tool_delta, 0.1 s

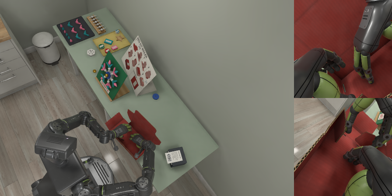R 70 1578 440, -1 100 2, -70 -2 72, 96, tips 16 -8 122, 22 106 124, 4 107 125, -13 107 122, -28 105 102. L -5 1525 505, 28 94 20, -76 34 -55, 61, tips 14 -9 125, 21 -85 126, 4 -85 125, -12 -87 122, -28 -89 109. Base. Camera 2444, 9 88 47, 100 -10 0

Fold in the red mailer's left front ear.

R501497512505501501500t499501500i500499501m498494502r500500500l500500500 L500499501500500500495t501502500i500499500m500499500l500499500 B500500500
